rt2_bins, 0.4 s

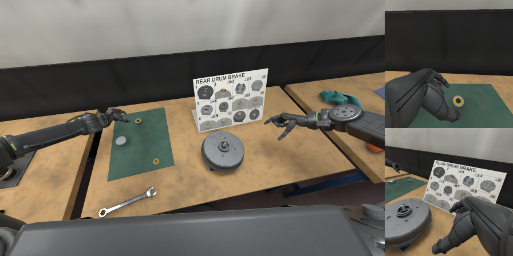R 421 -362 191, -17 53 -83, 95 31 0, 51, tips 13 -4 105, 13 82 105, 5 37 63, -8 34 55, -18 32 50. L 591 328 116, 33 -55 -77, -86 -51 1, 35, tips 12 -7 104, 13 -72 105, 5 -37 62, -8 -34 56, -18 -33 50. Base. Head -3 54. Camera 128 0 643, 58 -3 -82, -5 -100 0

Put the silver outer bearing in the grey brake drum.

0 128 127 128 128 128 128 96 128 128 128 128 128 128 128 128 128 128 128 128 128 128 128 128 127 129 128 128 128 143 128 128 128 128 128 128 128 128 128 128 128 128 128 128 128 134 138 127 128 128
